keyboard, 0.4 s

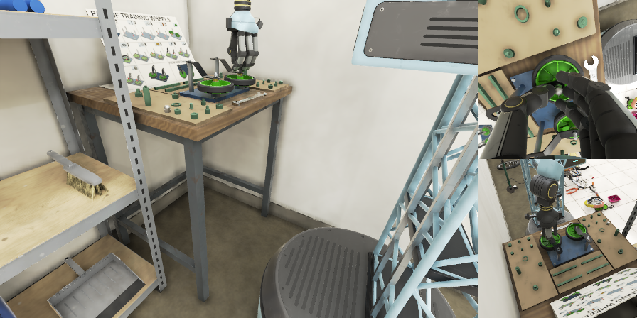R 9 109 950, -1 100 0, 61 0 -79, 13, tips 0 -17 176, 30 6 177, 0 20 178, -30 7 177. Base. Camera 1012, 2 49 87, 100 -3 0

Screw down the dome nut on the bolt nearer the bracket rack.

> e2 x13 thumb 0 -2 1 middle 0 -1 0
